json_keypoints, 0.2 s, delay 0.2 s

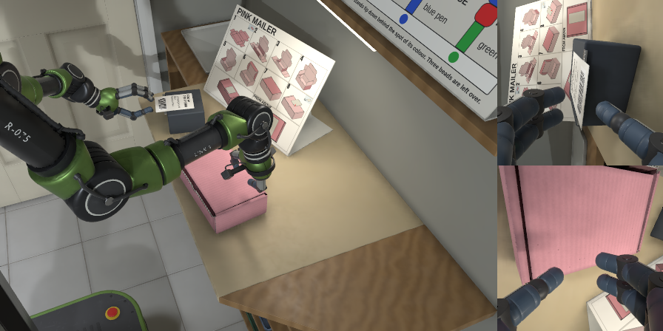R 566 -14 129, 3 53 -85, -21 83 51, 30, tips 0 -24 145, 12 23 147, -12 23 147. L 435 415 84, 96 -23 -17, -17 4 -99, 30, tips 0 24 146, 12 -23 147, -12 -23 147. Base. Camera 227 -754 961, 30 64 -70, 91 -41 1
{"right": {"points": [561.8, -78.0, 230.3, 570.9, -35.2, 115.8, 560.3, 6.6, 141.6], "thumb": [0.0, -24.5, 145.1], "index": [11.5, 23.0, 146.6], "middle": [-11.5, 23.0, 146.5]}, "left": {"points": [320.0, 441.6, 104.1, 430.9, 415.5, 59.1, 439.2, 413.6, 108.0], "thumb": [0.0, 23.9, 145.7], "index": [11.5, -22.6, 146.9], "middle": [-11.5, -23.1, 146.8]}, "base": [0.0, 0.0, 0.000]}

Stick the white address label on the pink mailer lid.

{"right": {"points": [561.4, -78.3, 230.3, 570.6, -35.6, 115.7, 560.0, 6.4, 141.6], "index": [11.5, 23.3, 146.5], "middle": [-11.5, 23.1, 146.5]}, "left": {"points": [346.1, 433.2, 99.4, 456.9, 407.3, 53.7, 465.4, 405.3, 102.6], "thumb": [0.0, 24.0, 146.0], "index": [11.5, -22.5, 146.9], "middle": [-11.5, -23.0, 146.9]}, "base": [0.1, 0.1, 0.000]}
